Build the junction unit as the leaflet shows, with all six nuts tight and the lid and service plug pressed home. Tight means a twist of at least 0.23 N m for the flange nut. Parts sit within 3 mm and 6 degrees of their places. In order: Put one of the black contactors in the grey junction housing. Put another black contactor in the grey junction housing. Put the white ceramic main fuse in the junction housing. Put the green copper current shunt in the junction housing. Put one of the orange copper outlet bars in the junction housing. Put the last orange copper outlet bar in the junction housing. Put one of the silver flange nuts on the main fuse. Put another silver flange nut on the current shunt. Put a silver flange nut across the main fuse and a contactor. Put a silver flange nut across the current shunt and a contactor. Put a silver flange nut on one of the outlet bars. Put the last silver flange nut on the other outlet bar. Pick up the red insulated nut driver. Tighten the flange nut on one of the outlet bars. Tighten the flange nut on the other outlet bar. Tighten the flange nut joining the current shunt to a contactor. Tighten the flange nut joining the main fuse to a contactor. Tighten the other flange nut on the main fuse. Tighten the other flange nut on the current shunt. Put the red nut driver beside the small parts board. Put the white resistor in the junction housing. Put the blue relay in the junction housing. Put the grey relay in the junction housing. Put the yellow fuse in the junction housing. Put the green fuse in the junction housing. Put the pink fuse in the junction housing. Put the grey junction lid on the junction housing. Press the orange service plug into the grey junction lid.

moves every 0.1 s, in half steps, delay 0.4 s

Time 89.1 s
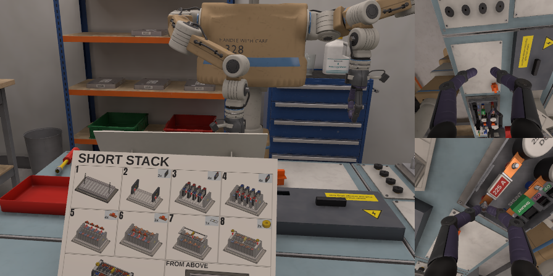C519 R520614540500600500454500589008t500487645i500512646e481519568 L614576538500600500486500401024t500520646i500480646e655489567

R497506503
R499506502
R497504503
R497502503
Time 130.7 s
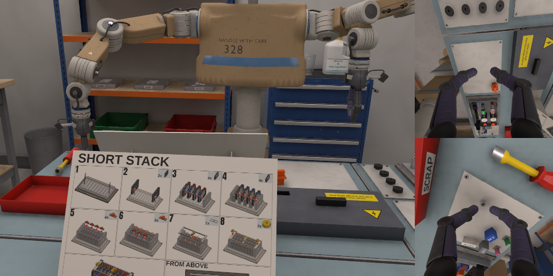C519 R395620556500600500466500594020t500482646i500518646e413519599 L613576538500600500486500401024t500520646i500480646e655489567

hold
hold
hold
R505496504
hold
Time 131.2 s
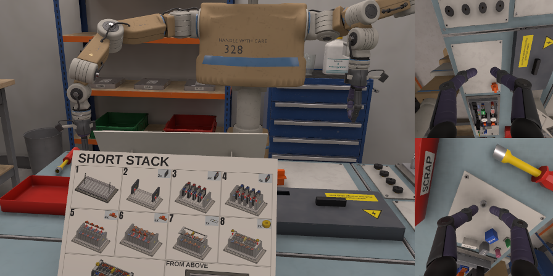C519 R395621556500600500466500594020t500482646i500518646e413520599 L613576538500600500486500401024t500520646i500480646e655489567

hold
R503496503
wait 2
R503502503500506500500
R503510503500514500500
R505518504500520500500
R505522504500522500500
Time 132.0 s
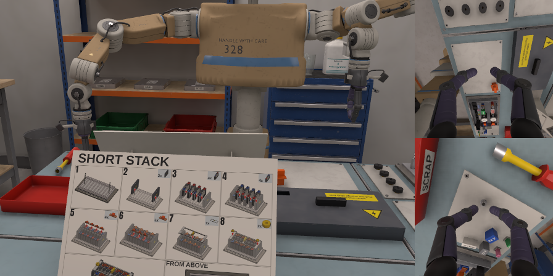C519 R395621556500600500466500594020t500482646i500518646e413520599 L613576538500600500486500401024t500520646i500480646e655489567

R503522503500514500500
R503522503500506500500
R503512503
hold
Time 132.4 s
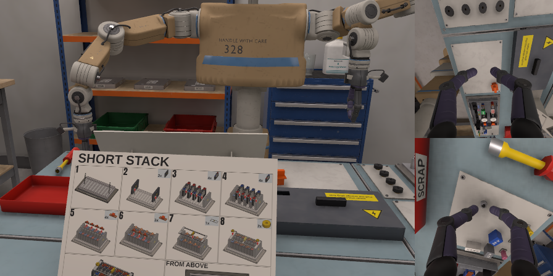C519 R396625556500600500479500598020t500482646i500518646e414523598 L613576538500600500486500401024t500520646i500480646e655489567

hold
R502498501t500504500i500496500
hold
Rt500504500
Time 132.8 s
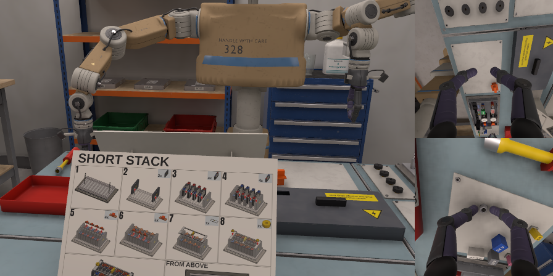C519 R396628556501600500481500598020t500482646i500518646e415526597 L613576538500600500486500401024t500520646i500480646e655489567

Rt500504500i500496500
Rt500504500i500496500
R502494504t500504500
R502476504t500501499
R505454504t500504498i500492497
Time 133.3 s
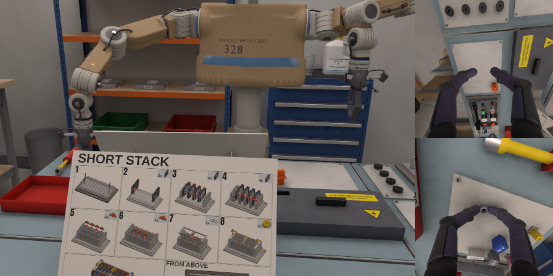C519 R396628556501600500481500598012t500486646i500515646e416526597 L613576538500600500486500401024t500520646i500480646e655489567

R512426502t500507496i500487494
R527414499500498500500
R565436497500494500500t500509497i500488495
R603462492503490500500
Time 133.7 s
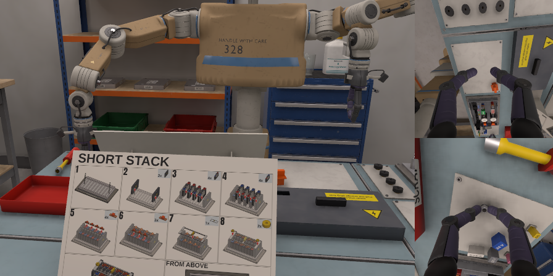C519 R396624556500600500481500598010t500487646i500514647e414522598 L613576538500600500486500401024t500520646i500480646e655489567

R622484487503488500500
R629494485501488498500
R627498488501488498500
R627496488501486498500e542498446
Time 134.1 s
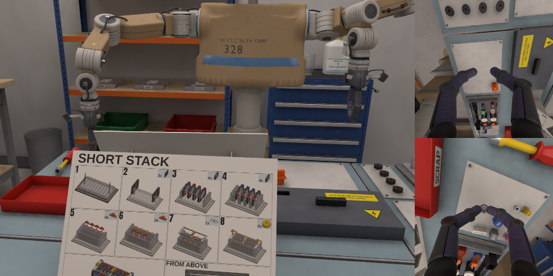C519 R408611554500600500477500597008t500488646i500512646e410514602 L613576539500600500486500401024t500520646i500480646e655489567

R624496489500486500500
R625496487498488499500
R624498486500488497500
R622498487501488498500
